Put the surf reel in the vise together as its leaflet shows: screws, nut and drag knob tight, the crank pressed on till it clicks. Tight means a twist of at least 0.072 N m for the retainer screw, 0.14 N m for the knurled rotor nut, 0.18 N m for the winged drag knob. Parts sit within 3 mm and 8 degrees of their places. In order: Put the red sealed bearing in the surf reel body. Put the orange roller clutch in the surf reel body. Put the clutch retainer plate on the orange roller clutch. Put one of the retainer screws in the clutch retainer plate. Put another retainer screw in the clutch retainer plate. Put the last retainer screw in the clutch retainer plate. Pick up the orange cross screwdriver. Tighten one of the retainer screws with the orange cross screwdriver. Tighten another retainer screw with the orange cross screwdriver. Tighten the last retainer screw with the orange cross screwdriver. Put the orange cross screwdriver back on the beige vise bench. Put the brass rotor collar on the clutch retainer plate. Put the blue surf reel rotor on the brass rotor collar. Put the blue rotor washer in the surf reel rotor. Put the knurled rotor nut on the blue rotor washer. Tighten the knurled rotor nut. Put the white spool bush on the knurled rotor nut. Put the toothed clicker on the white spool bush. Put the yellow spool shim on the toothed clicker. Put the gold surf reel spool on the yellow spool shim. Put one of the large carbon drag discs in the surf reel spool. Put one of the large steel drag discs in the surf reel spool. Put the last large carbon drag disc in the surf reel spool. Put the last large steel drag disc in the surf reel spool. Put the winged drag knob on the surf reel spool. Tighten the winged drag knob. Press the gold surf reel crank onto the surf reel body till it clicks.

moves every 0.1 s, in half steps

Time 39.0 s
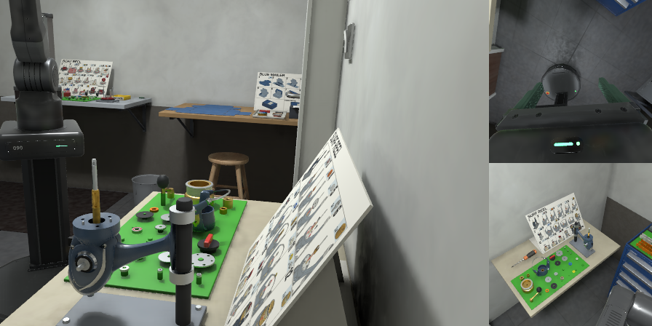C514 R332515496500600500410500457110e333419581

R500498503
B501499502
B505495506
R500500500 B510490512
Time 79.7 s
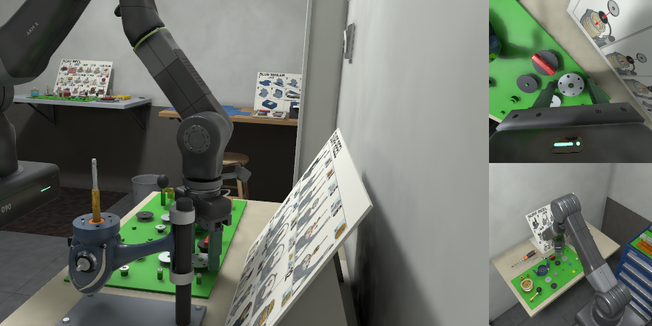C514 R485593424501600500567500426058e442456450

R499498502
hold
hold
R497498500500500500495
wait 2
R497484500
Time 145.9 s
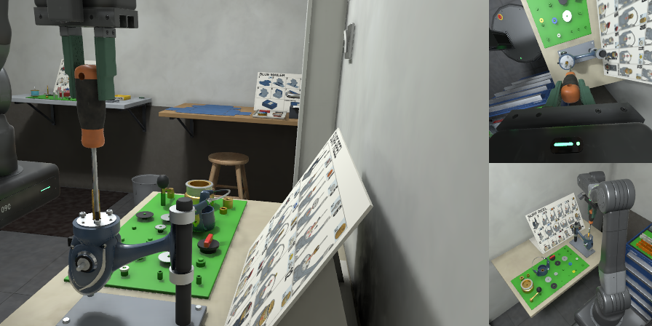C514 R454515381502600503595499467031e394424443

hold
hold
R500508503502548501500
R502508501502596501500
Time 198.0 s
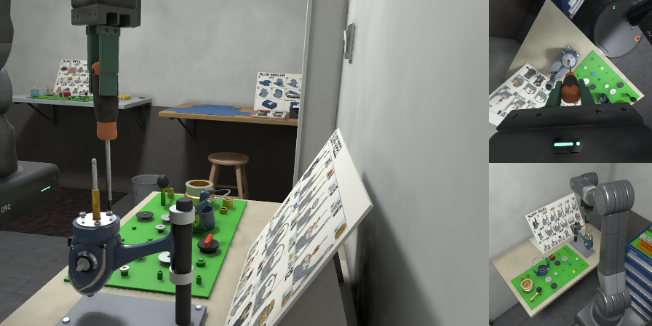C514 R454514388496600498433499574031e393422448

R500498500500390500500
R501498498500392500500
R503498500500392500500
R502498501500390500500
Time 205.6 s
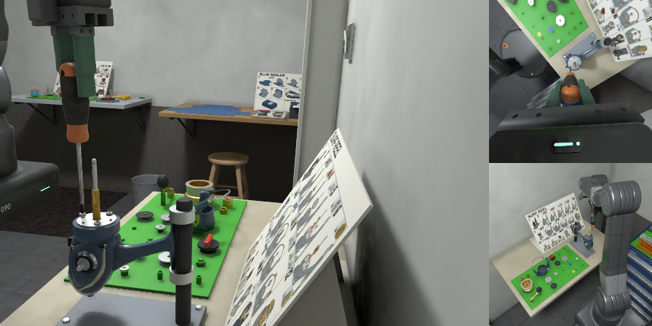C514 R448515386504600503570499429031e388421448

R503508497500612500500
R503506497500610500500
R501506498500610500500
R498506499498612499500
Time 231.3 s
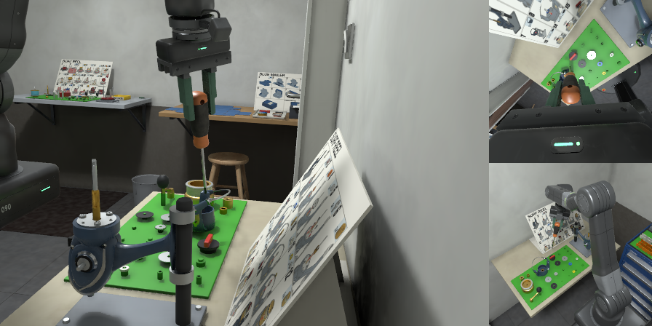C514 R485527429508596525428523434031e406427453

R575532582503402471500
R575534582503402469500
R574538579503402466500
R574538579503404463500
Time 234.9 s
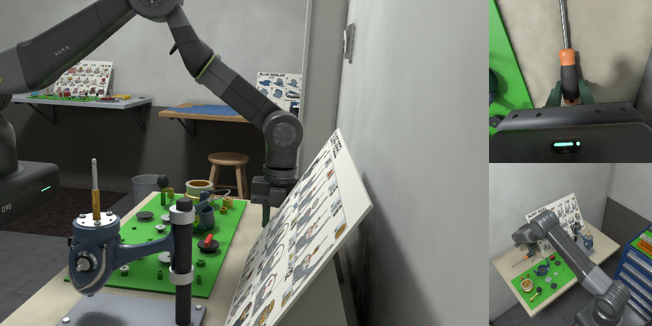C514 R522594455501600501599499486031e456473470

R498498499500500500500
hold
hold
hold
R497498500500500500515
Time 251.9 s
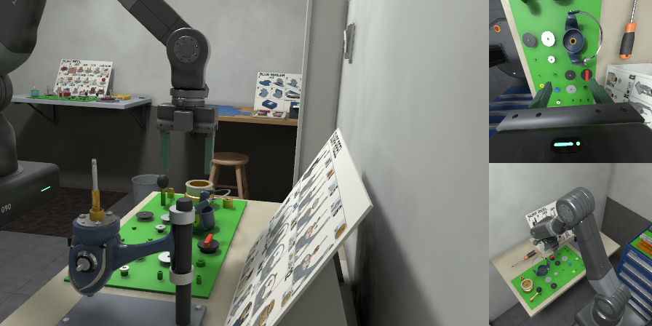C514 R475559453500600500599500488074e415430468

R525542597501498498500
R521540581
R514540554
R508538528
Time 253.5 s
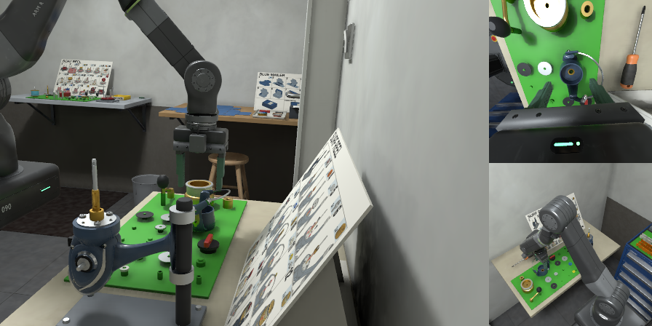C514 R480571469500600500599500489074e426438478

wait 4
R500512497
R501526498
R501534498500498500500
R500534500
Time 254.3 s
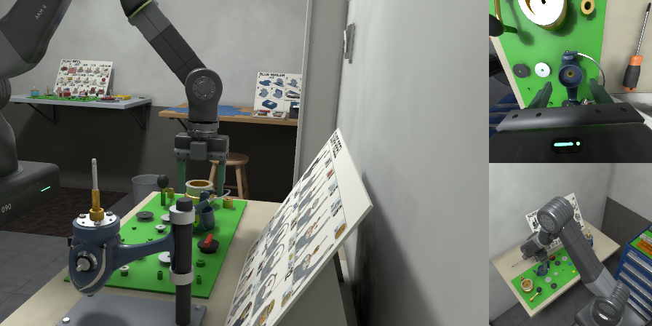C514 R480576468500600500599500489074e430441478

R498534499
R497534500
R497530500
R497528500
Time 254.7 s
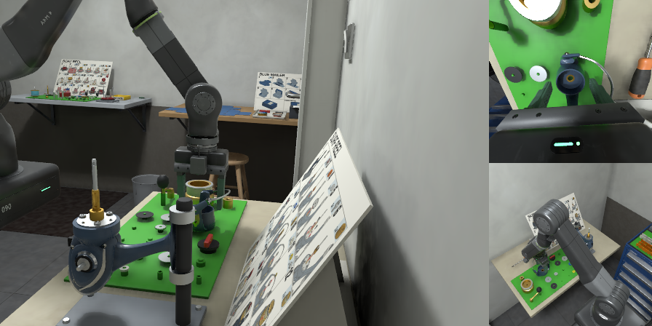C514 R480584468500600500599500490074e435445479

R498522499
R498516499
R498508499
hold
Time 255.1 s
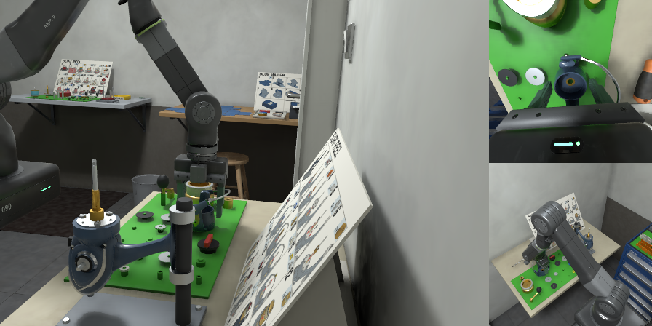C514 R480588468500600500599500490074e437448479

R498500499
R498500499501500498484
hold
hold
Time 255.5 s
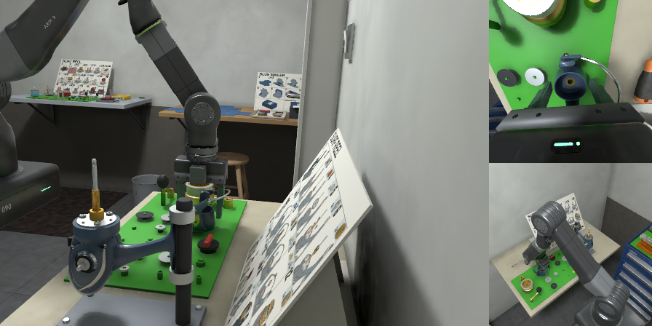C514 R480588468501600501599499490074e437448479

hold
hold
hold
R497498500498500499494
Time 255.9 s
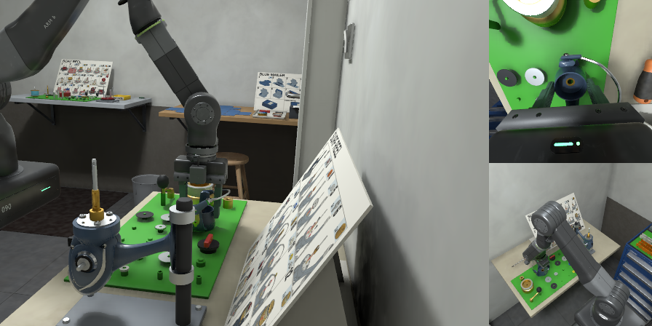C514 R480588468501600501599499490063e437448479

hold
hold
hold
R497482500
R496462499
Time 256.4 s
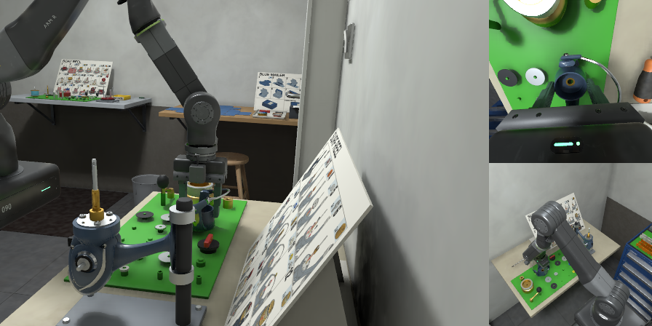C514 R480587468501600500599499490063e436447479

R493432489
R488412474
R479408451
R472416428
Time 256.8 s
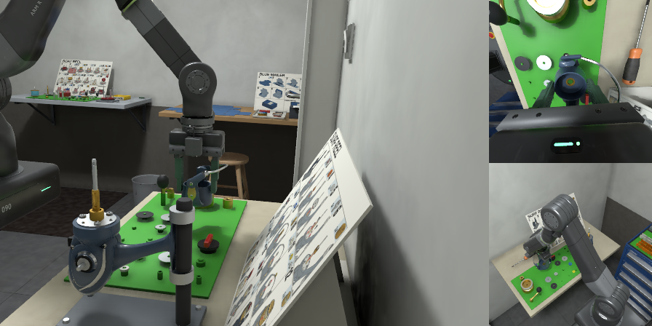C514 R478570463501600500599499490063e424436474

R471424414
R472428410499502502500
R472430410
R471430407500502500500
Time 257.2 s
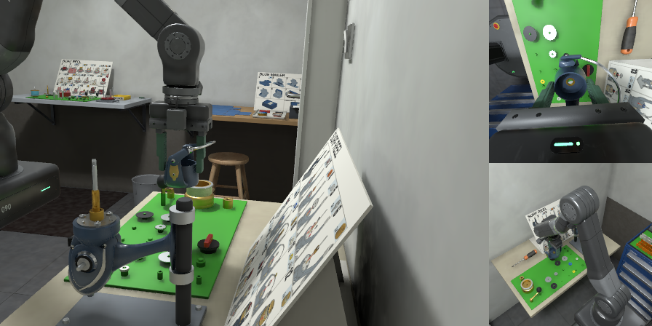C514 R472554444501600500599499489063e411428465

R471430407500502500500
R470430406
R470432409
R469434410499502502500
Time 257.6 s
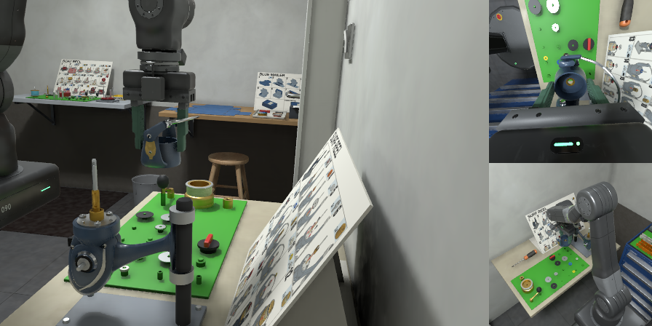C514 R465539423501600501599499488063e401424457

R466440408
R462446402
R460454395500502500500
R463462392
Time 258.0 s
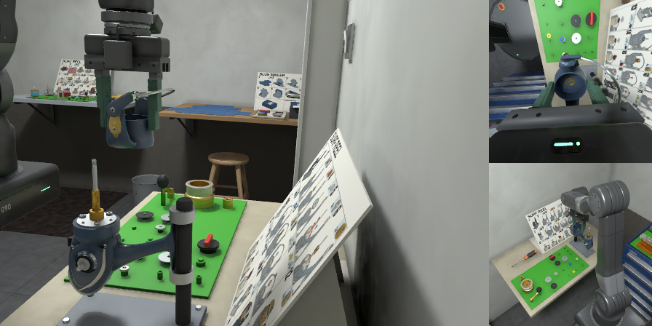C514 R458528402501600501599500486063e395422451

R467476401497502500500
R472492419497502500500
R484516454
R492536485
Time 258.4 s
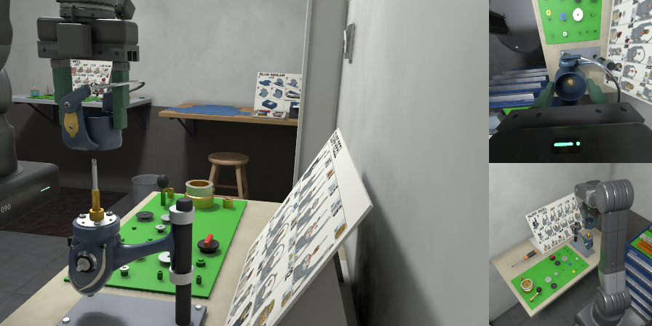C514 R452526385501600501599499485063e395424444

R497534500
R497518503
R499508502
hold
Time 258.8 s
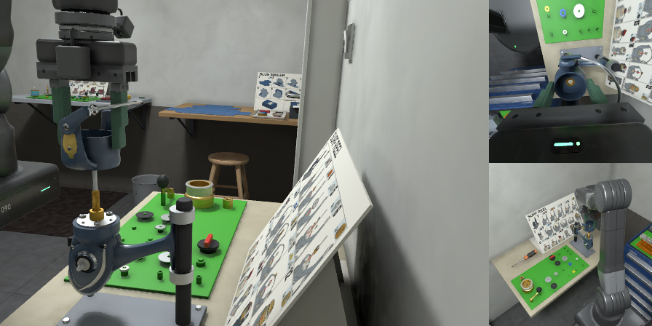C514 R452532384501600500599499485063e397425442

R499500502
hold
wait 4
R499498504
hold
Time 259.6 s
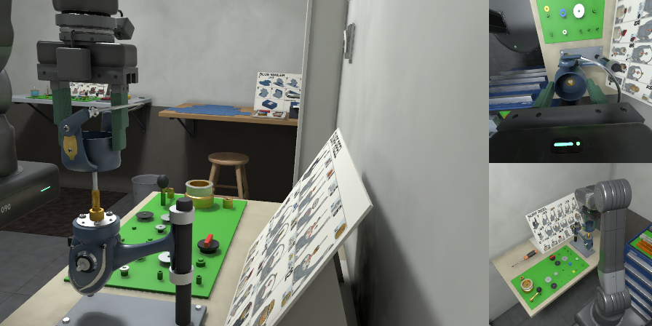C514 R452532385501600500599499485063e397425442

hold
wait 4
R496516502
R496534502
R499540502
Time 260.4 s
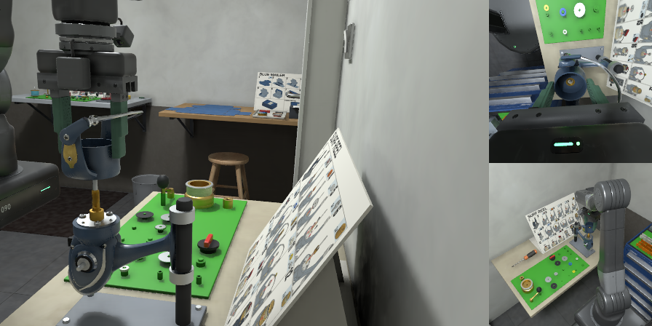C514 R452536385501600500599500485063e399426441

R500536503
R499526504
R499516504
R497510503
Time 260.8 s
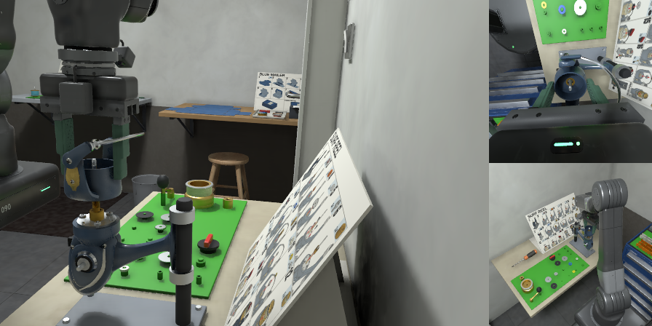C514 R452542385501600500599500485063e402428440

R499506502
R499502502
hold
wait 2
R499500502
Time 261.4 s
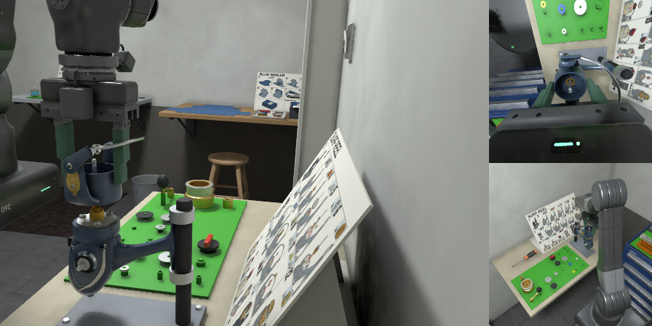C514 R452543385501600500599499485063e402428439

R498504499
R498508499
R499510502
R497510503
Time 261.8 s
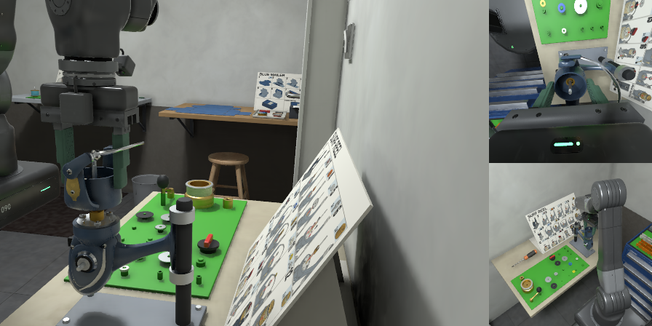C514 R452545385500600500599500485063e403429438

R499510502
R499508502
R499508502
R500508503
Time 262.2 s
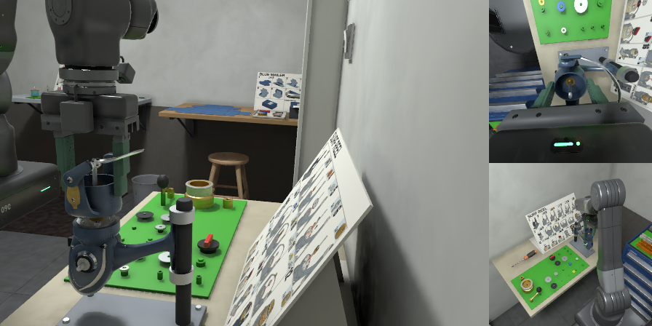C514 R452548385501600500599500485063e404430438

R499510504
R497510503
R499512502
R499510502
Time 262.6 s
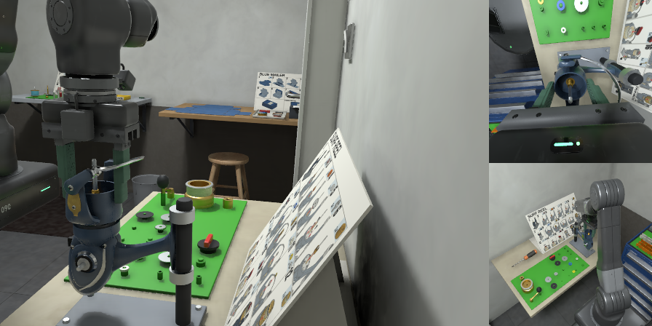C514 R452550385501600500599499485063e406430437

R499508502
R497506503
hold
R499498502
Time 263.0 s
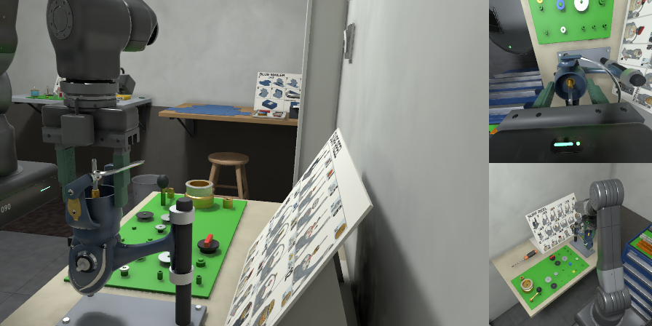C514 R452551385501600500599499485063e406431436

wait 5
R499498502500500500514
R497498503500500500510
hold
hold
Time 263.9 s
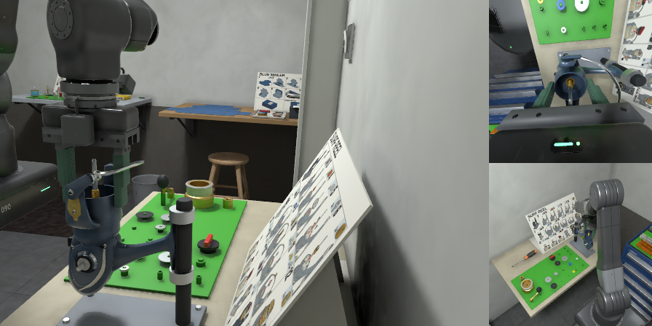C514 R452551385500600500599500485066e406431436

hold
hold
hold
R499484502
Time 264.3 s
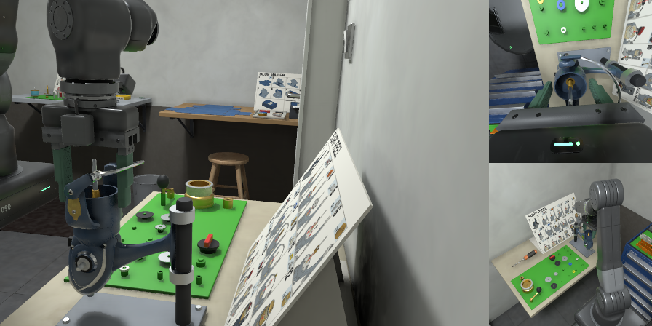C514 R452551385500600500599500485073e406431436

R499462502500500500496
R499432510500502500500
R500412521500506500467
R501422551500522500500
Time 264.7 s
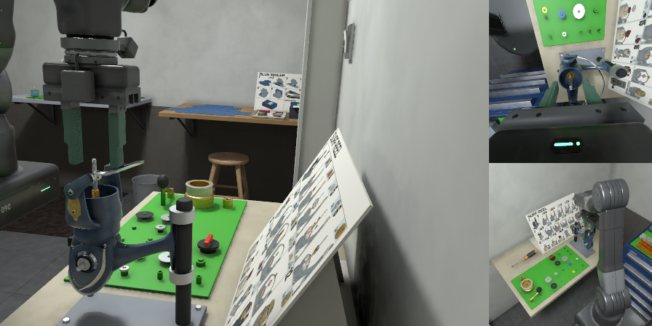C514 R452536388501600500598499481037e400426442

R503452586500542500500
R503492608500560500500
R502526609500568500500
R503550605500568500500
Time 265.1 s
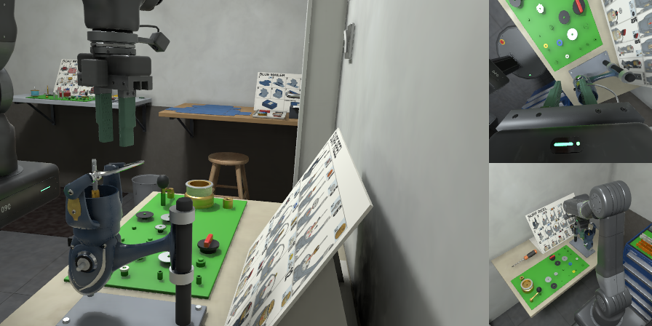C514 R453537410500600499580499440036e394422453

R507560600501566498500
R508572583501554498500
R506588563502540501500
R504604538502524501500
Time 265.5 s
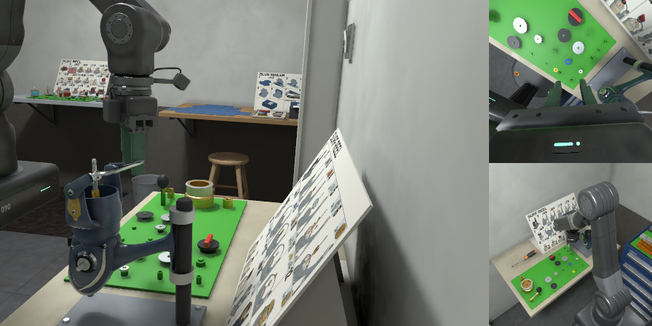C514 R455554426500600499554500416036e401424457

R502614520
R499610507
R497600500
R496580499
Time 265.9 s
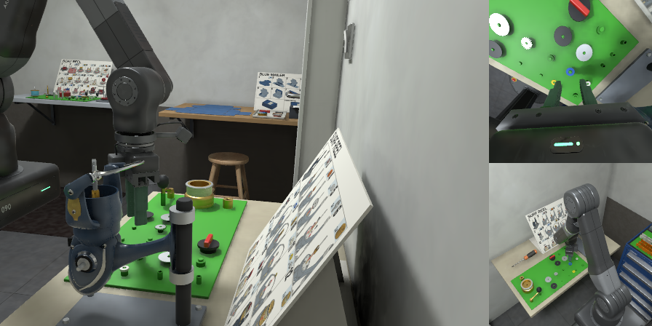C514 R455577428500600500552500415036e420435453

R494562500
R496540502
R499522502
R499510502
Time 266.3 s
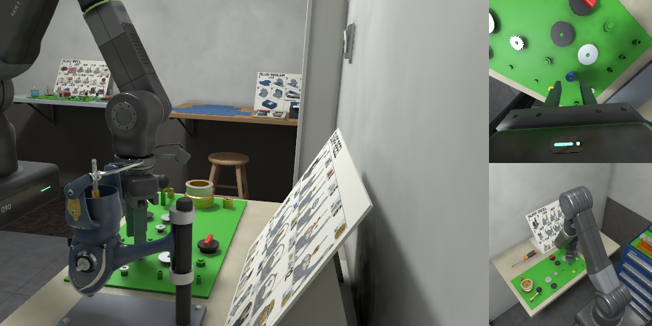C514 R455585428500600500552500415036e428441451

R499504502
hold
R500500500
hold
hold
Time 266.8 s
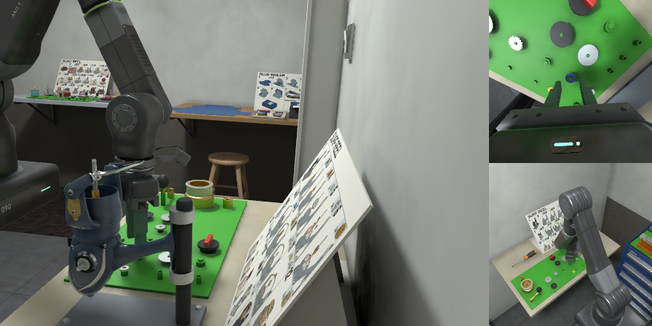C514 R455586428500600500552500415036e429442451

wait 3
R500508503
R502518504
R502520504
R499518504
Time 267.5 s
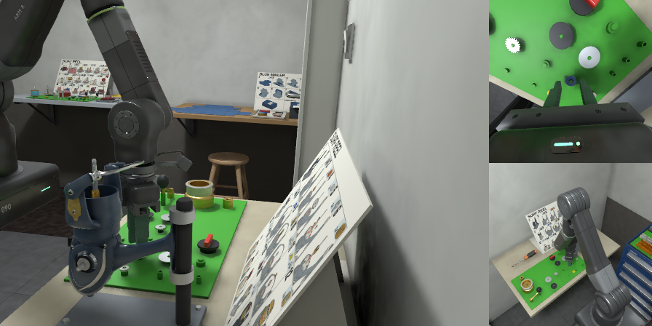C514 R455589428500600500552500415036e431444451

R497516503
R498512499
R498508499
R500504500
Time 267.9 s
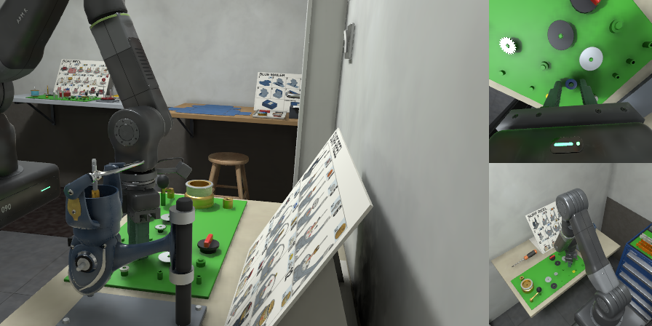C514 R455592428500600500552500415036e434446450

hold
hold
R499498502501500498482
hold
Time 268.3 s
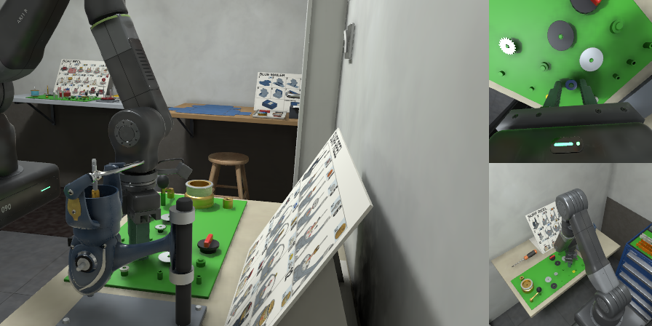C514 R455592429500600500552500415036e434446450

hold
hold
hold
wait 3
R499482502
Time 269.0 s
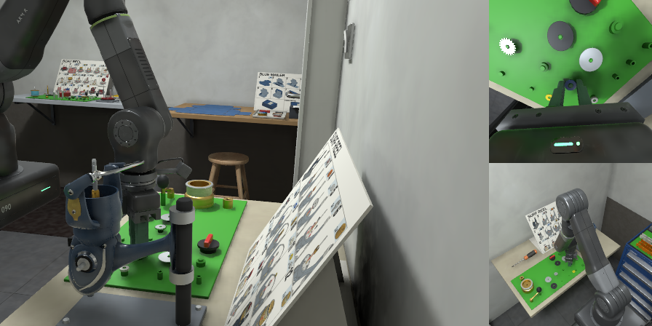C514 R456592428501600500552500415023e434446450

R500462500
R500434500
R498410499
R497392500
